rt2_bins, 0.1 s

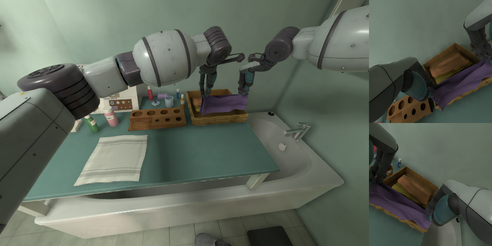R 821 -368 203, -4 0 -100, 100 2 -4, 0, tips 22 43 154, 31 63 155, 5 64 154. L 820 -175 204, -4 0 -100, -100 -2 4, 0, tips 22 -46 154, 30 -63 155, 6 -62 154. Base. Head -6 41. Camera 240 -9 526, 75 -7 -66, -10 -100 0

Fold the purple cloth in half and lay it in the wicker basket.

0 135 128 127 128 129 128 255 128 128 128 128 128 128 128 128 128 135 128 127 128 128 128 255 128 128 128 128 128 128 128 128 128 128 128 128 128 128
